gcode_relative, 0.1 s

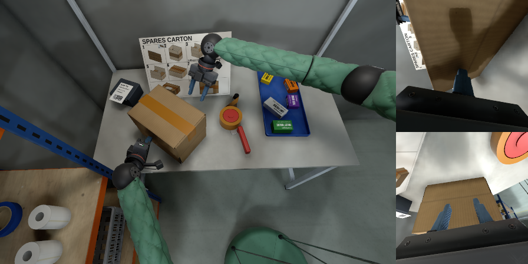R 877 -73 164, -19 51 -84, -91 -41 -5, 52. L 813 197 133, 67 -53 -52, -20 55 -81, 0. Base. Camera 414 157 845, 40 -19 -90, -52 -85 -6

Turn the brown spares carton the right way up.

T1 G91 G1 X6.6 Y7.6 Z-2.2 A1.6 B1.9 C-1.7 S51.8
T2 G91 G1 X0.2 Y0.3 Z-0.2
